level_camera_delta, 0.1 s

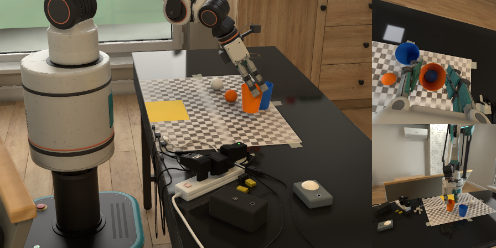R 207 614 1645, 51 86 2, 10 -3 -99, 65. Camera 1445, 0 41 91, 100 0 0

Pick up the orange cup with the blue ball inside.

R505497506492493510489
